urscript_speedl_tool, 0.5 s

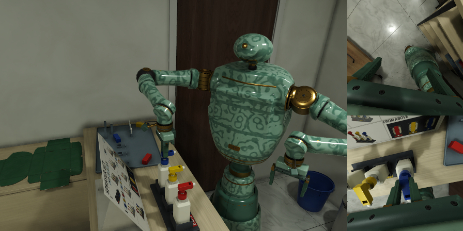R -30 635 962, 0 100 0, -34 0 94, 19. L 468 703 827, 0 100 0, -82 0 58, 110. Base. Camera 1694, 1 42 91, 100 -1 0

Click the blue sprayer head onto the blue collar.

speedl(in_tool([-0.001, 0.001, 0.010, 0.00, 0.00, 0.00]), a=5) # right
rq_move(169) # right
speedl(in_tool([0.000, 0.000, 0.000, 0.00, 0.00, 0.00]), a=5) # left
rq_move(0) # left
set_base([0.000, 0.000, 0.000])
